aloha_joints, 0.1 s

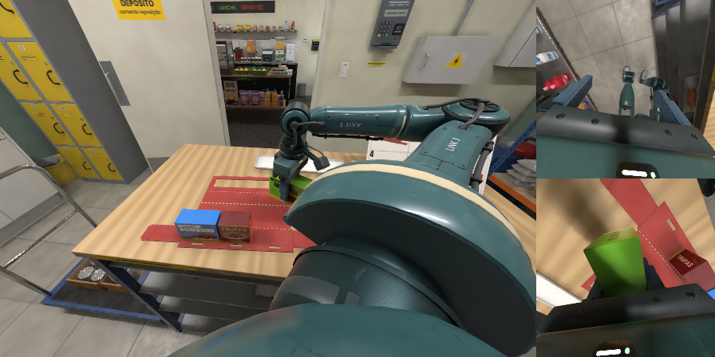R joints 68 109 -66 132 -83 88 23, 256 -423 112, 0 0 -100, -2 100 0, 49. L joints -31 132 43 124 122 -74 56, 355 218 191, 0 0 -100, 0 -100 0, 110. Torso joints 417. Base. Head -54 38. Camera 80 -70 458, 46 -64 -61, -81 -58 0
[-0.545, 2.311, 0.753, 2.158, 2.130, -1.291, 0.970, 1.00, 1.190, 1.903, -1.157, 2.302, -1.442, 1.528, 0.399, 0.44, 0.417, 0.000, 0.000, 0.000, -0.951, 0.659]

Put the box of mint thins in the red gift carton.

[-0.545, 2.311, 0.752, 2.159, 2.130, -1.291, 0.970, 1.00, 1.184, 1.893, -1.152, 2.384, -1.449, 1.519, 0.333, 0.35, 0.417, 0.000, 0.000, 0.000, -0.951, 0.660]
